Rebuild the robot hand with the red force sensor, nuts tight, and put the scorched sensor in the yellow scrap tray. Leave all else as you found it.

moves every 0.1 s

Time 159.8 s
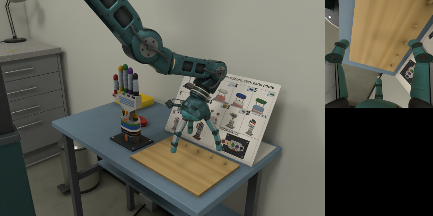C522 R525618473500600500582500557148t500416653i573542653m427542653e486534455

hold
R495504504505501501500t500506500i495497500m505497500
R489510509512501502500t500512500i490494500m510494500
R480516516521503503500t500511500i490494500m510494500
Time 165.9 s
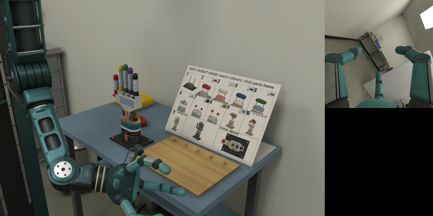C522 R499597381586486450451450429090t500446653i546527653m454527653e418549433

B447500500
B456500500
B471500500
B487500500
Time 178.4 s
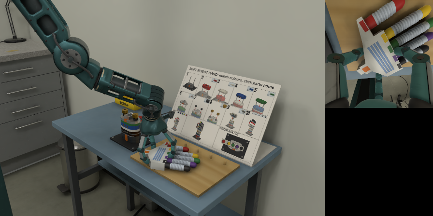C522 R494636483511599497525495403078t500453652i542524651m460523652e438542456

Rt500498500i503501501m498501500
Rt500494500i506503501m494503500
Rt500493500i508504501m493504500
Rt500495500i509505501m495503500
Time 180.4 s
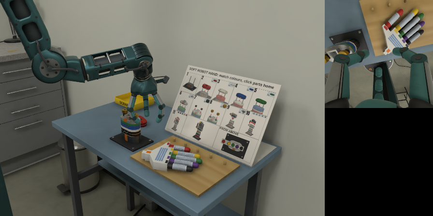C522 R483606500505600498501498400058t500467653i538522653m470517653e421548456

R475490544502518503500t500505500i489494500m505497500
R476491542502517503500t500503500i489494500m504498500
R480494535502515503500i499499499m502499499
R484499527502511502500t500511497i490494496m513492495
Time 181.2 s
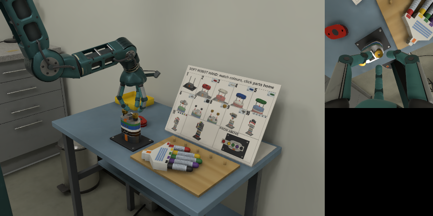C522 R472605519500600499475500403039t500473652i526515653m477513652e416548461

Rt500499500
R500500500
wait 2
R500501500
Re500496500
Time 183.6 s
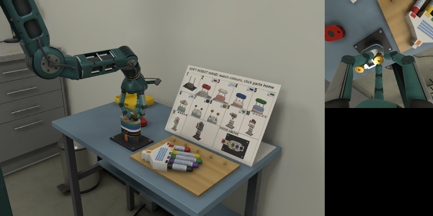C522 R473612519499600501474500403027t500478652i519511652m481511651e417546461

Rt500504501m502499501
Ri503502501m497502501
R500500500t500501500i498499499m501499500
Rt500509496i487492494m512493495
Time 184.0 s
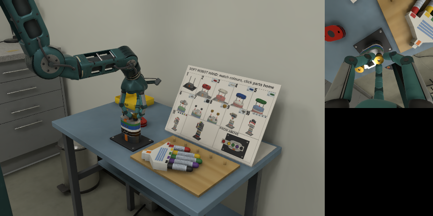C522 R473611519499600501474500403024t500481653i518510652m482511652e417546461

Rt500514493i479488490m520489490
Rt500515492i479488488m520488488
hold
Rt500513494i482490490m518490490
hold
Ri482489489
R500499500500496500500
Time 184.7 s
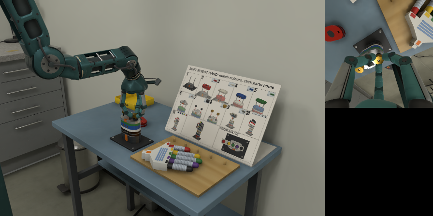C522 R473612519499600500474500403018t500483652i515509652m484509652e417546461

R500500500500476500500
R500500500500455500500
R500500500500443500500
R500500500500440500500t500515492i480488487m520488488
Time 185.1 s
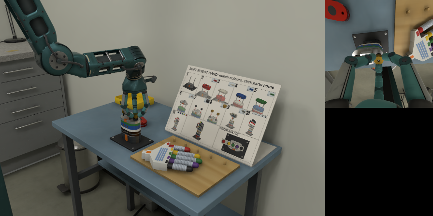C522 R473612519500600500527500404018t500483652i515508652m484509652e424544465

R500500499500440500500t500516491i477487485m523486486
R500500499500441500500t500518490i475485483m525485483
R501500499499440500500
R501499499499440500500
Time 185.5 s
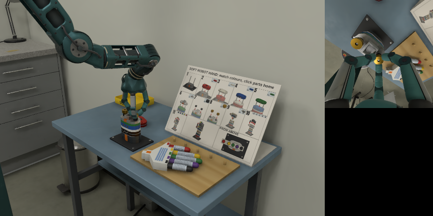C522 R473612519500600500590500457017t500483651i514508651m484509651e437537474

R501499499499440500500
R501499499499441500500
R501499499499441500500
R501499499499440500500
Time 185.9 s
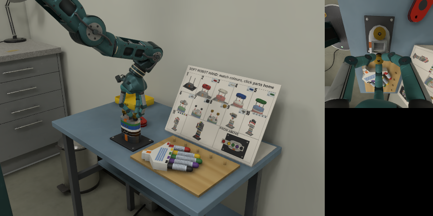C522 R472612519500600501596500529017t500483651i514508651m485509651e443527486

R502499500499440499500
R502499500499440499500
R502499500500441499500
R502499500500441499500
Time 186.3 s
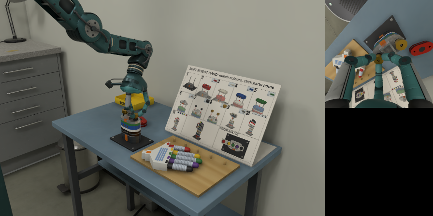C522 R472612519500600500531500595017t500483651i514508652m485509651e438528490

R502500500500441499500
R502500501500440499500
R502499501500440499500
R502499501501440499500
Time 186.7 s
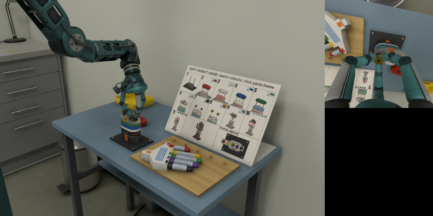C522 R472612519499600500458500591017t500483651i514508652m485509651e426538482

R501500501501441499500
R501500501501440499500
R501499501501440499500
R501499501501441500500
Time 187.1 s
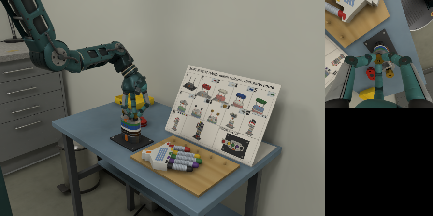C522 R473611518499600500404500528017t500484651i514508652m484509651e417545469

R500500501500445499500
R500500501501448499500t500516491i476486483m524485484
R500499501501462499500t500508497i488493494m512492494
R500499501501482499500t500499500i499500500m500500501
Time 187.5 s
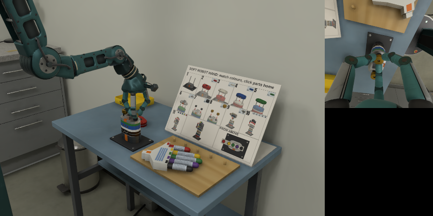C522 R473611519500600500413500450017t500483651i514508652m484509652e413547462

Ri501500500m499500500
Rt500499499i501500499m499501499
Rt500498500i501500499m499501499
Rt500497500i501501499m497502499
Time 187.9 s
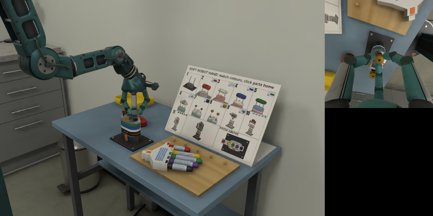C522 R473611519501600501415501447023t500481651i518510652m482510652e413547461

Rt500491501i508504500m492504501
Rt500491501i509505500m493504501
Ri507504501
Ri503501500
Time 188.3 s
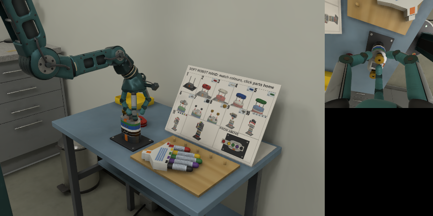C522 R473611519500600501415501447040t500472652i525515652m476514652e413547461

Rt500499500
hold
R500500499500512501500
R500499499500531501500
R500499501500545500500
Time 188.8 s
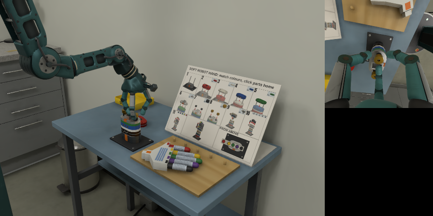C522 R473611518499600501407500464041t500471652i526515652m475514652e413547463

R500499501499553500500
R500500501499557500500
R501499501500559500500
R501500501500559500500
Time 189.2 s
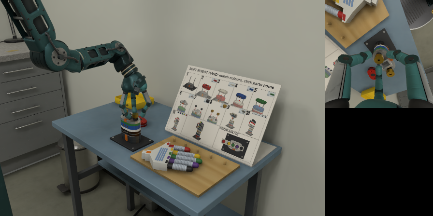C522 R473611519500600501409500541041t500471652i526515652m475514652e418543473

R500500501499559500500
R499500500499559501500
R500499500500559501500
R500499500500560501500
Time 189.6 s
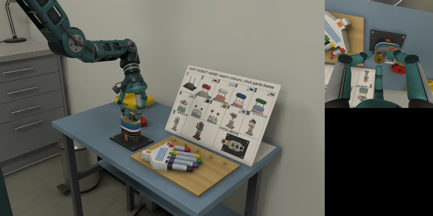C522 R473611519501600501460500592041t500471652i526515652m475514652e428536485

R500499500500560501500
R500500500500559501500
R500500500500558501500
R501499500500559501500
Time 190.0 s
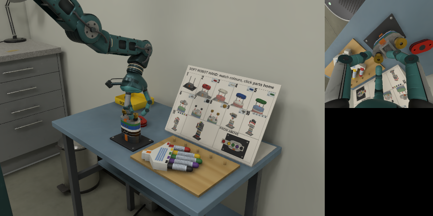C522 R473611519501600500542500591041t500471652i526515652m475514652e440527490

R501499499501559501500
R501500500501559501500
R500501499501559501500
R500500500501559500500
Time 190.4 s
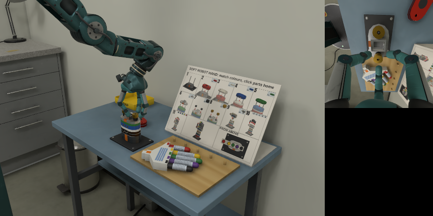C522 R473611519500600499598500518041t500471652i526515652m475514652e443529483

R499500499501559500500
R500500499501559500500
R500500499501560500500
R500501500500559500500
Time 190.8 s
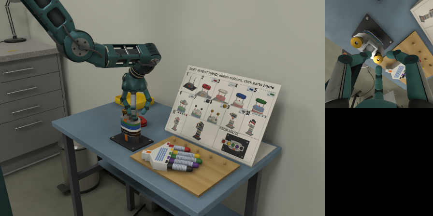C522 R473611519500600499579500438041t500471652i526515652m475514652e434539472

R499502500500559500500
R499502500501552499500t500504500i497498500m503498500
R499501500501531499500t500509500i492496500m508495500
Rt500511500i490494500m510494500
